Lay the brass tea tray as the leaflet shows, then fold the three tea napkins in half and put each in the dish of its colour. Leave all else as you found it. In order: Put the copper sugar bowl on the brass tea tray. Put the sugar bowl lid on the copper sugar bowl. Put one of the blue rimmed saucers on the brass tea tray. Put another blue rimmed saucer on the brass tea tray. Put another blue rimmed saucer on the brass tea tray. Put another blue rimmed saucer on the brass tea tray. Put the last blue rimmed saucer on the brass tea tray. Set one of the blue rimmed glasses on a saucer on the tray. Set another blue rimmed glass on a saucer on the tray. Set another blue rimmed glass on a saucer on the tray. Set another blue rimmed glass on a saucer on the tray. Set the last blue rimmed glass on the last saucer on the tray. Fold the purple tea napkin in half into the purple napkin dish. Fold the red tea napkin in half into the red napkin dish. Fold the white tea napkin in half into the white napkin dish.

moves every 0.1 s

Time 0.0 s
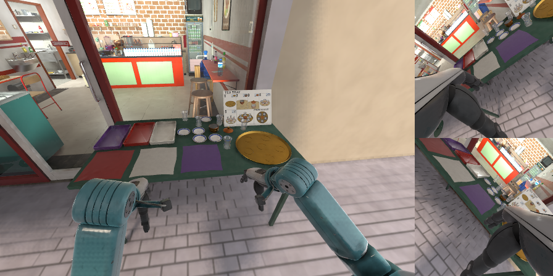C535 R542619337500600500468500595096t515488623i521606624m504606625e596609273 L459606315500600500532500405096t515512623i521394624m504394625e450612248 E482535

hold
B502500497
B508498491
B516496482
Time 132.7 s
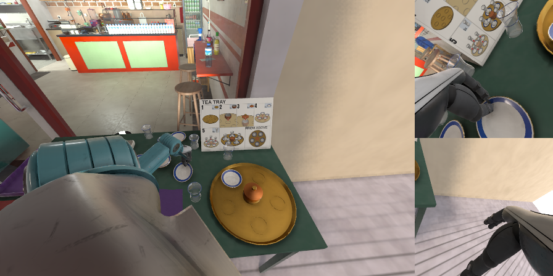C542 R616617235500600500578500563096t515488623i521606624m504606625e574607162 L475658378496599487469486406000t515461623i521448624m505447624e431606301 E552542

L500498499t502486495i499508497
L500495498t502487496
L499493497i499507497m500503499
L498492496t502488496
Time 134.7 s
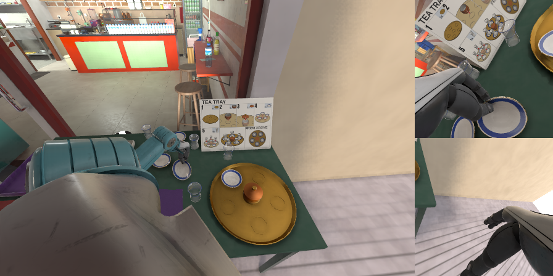C542 R616617235500600500578500563096t515488623i521606624m504606625e574607162 L475645372495599487468486406000t516461624i521448624m504448624e426603298 E552542

L513495498500504500500
L516494498500505500500
L518493498500506500500
L522491498500507500500
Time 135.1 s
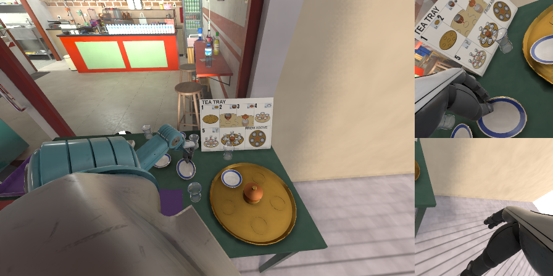C542 R616617235500600500578500563096t515488623i521606624m504606625e574607162 L481643372494599487461486409000t516461624i521448624m504448624e428603302 E552542

L524491498500507500500
L527492497500508500500
L529492496500510500500
L530493497500511499500
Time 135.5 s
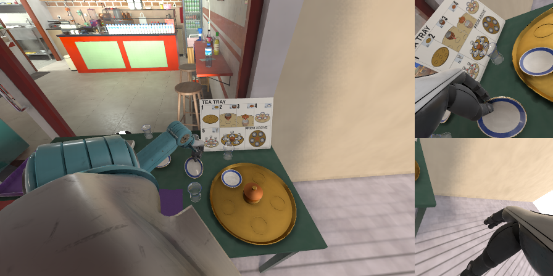C542 R616617235500600500578500563096t515488623i521606624m504606625e574607162 L492639371493599488451486414000t516461624i521448624m504448624e432603307 E552542

L531495498499511499500
L531497498500511500500
L530498498500511500500
L530499497500511500500
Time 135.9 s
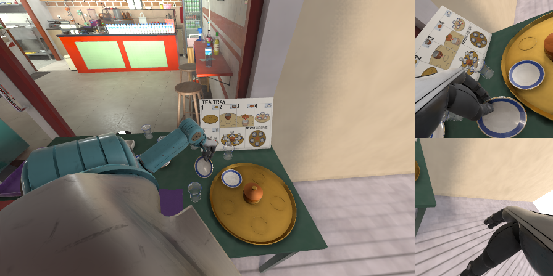C542 R616617235500600500578500563096t515488623i521606624m504606625e574607162 L504638370491599489438486423000t516461624i521448624m504448624e438603314 E552542

L530499498500511499500
L530499498500511499500
L529499498500511500500
L529499497500512500500
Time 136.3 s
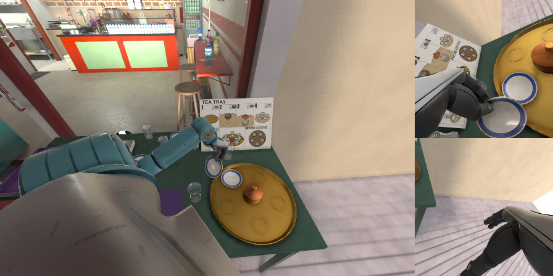C542 R616617235500600500578500563096t515488623i521606624m504606625e574607162 L517638369489599491426486434000t516461624i521448624m504448624e445603320 E552542

L530499497500512500500
L531500497500511499500
L531500497500511499500
L530501497500511500500
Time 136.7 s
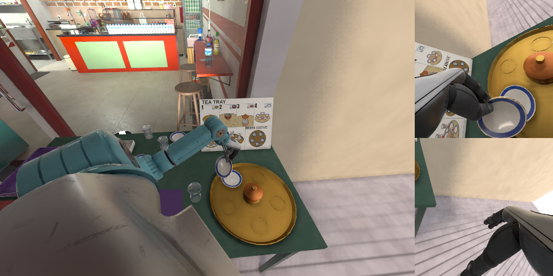C542 R616617235500600500578500563096t515488623i521606624m504606625e574607162 L529638368488599493416486447000t516461624i521448624m504448624e454603325 E552542

L530502497500510500500
L531503496500510500500
L530504496500510499500
L530504495500510499500
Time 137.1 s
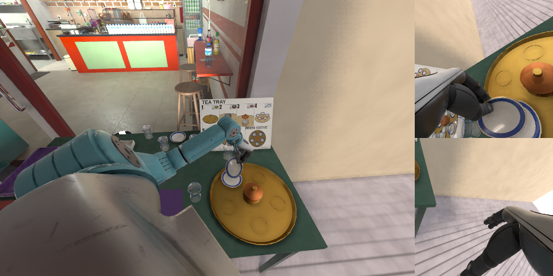C542 R616617235500600500578500563096t515488623i521606624m504606625e574607162 L542639367487599494409486460000t516461624i521448624m504448624e465602328 E552542

L530504495500510500500
L531504496500510500500
L530504497500509500500
L528505497500509499500t501488496m500501500
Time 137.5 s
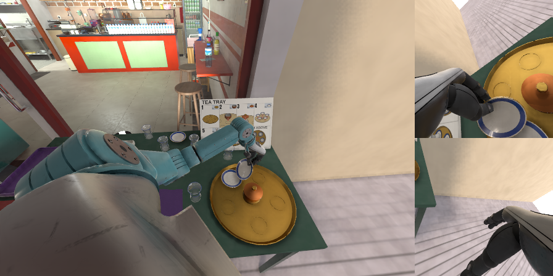C542 R616617235500600500578500563096t515488623i521606624m504606625e574607162 L554641366486599496405485473000t516461624i521448624m504448624e476600329 E552542

L525507497500508499500
L521509498500507500500
L518509499500506500500
L514508500501505500500
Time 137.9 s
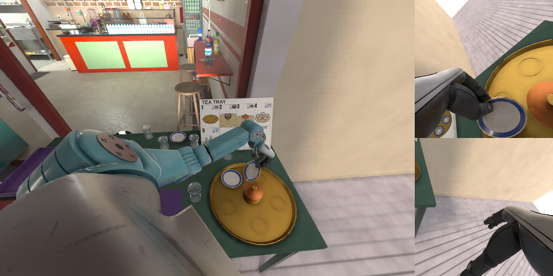C542 R616617235500600500578500563096t515488623i521606624m504606625e574607162 L564645365486599497402485484000t515461624i521448624m504447624e485598330 E552542

L511508500501503499500
L508507500500502499500
L507505500500502500500
L504502500
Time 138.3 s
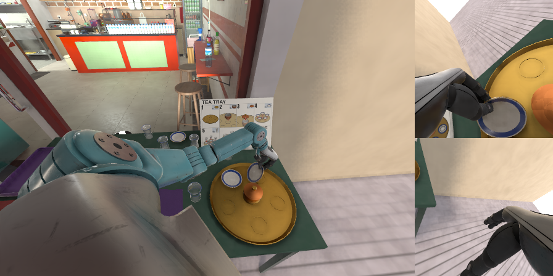C542 R616617235500600500578500563096t515488623i521606624m504606625e574607162 L568647365486599498402486488000t515461624i521448624m504447624e489597329 E552542

hold
hold
hold
Lt501487495m500503499
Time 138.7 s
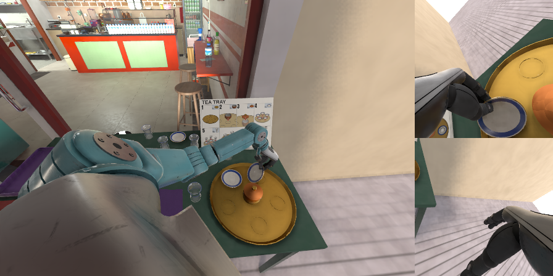C542 R616617235500600500578500563096t515488623i521606624m504606625e574607162 L568648365486599499402486488000t515461624i521448624m504447624e490597329 E552542

L500501500t501489496i500505498
L500504500t501490497i500504499m500502500
L502506500t501491497
L505507500i499503499m500501500
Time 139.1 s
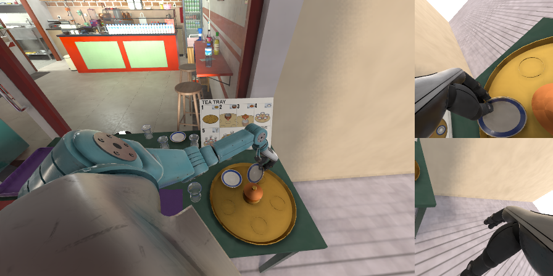C542 R616617235500600500578500563096t515488623i521606624m504606625e574607162 L568649365486599498402486488000t515461624i521448625m504447625e490597329 E552542

L507506501
L508506501t500492497
L508507501i500505498m500502499
L508508500
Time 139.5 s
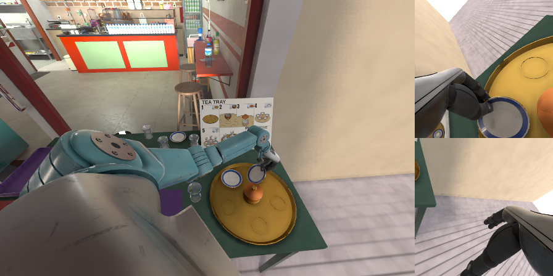C542 R616617235500600500578500563096t515488623i521606624m504606625e574607162 L571652366486599498402486488000t515461624i521447625m504447625e494595328 E552542

L507508500i500505499
L507508501
L506509501
L506508501
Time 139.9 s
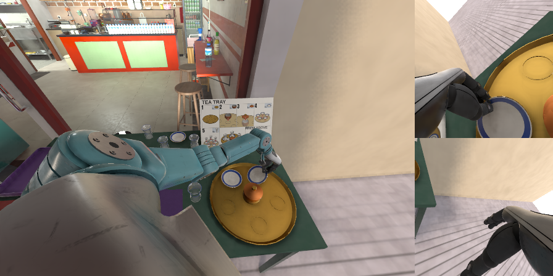C542 R616617235500600500578500563096t515488623i521606624m504606625e574607162 L574655366486599498402486488000t515461624i521447626m504447625e498594328 E552542

L506508501
L506509501
L506510501
L505510500
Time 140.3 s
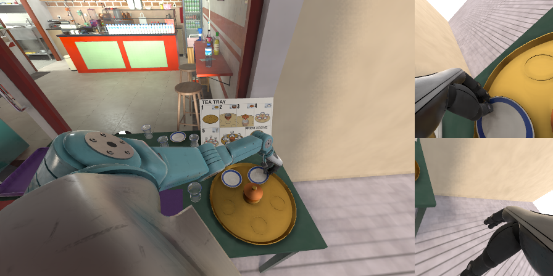C542 R616617235500600500578500563096t515488623i521606624m504606625e574607162 L576659366486599498402486488000t515461624i522446626m504446625e503591327 E552542

L505509500
L504508500
L503506500t501493498i499508497m500504498
L502506500
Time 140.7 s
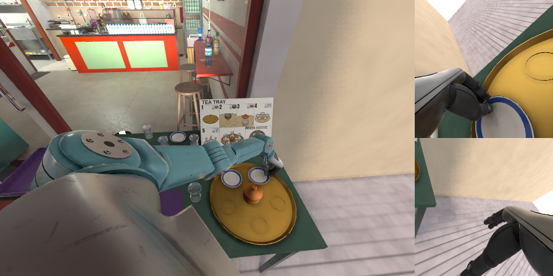C542 R616617235500600500578500563096t515488623i521606624m504606625e574607162 L578662366485599498402485488002t515461624i522444627m504445626e507589327 E552542

L501505500
hold
hold
L500502501t502495499i499507498m501504498
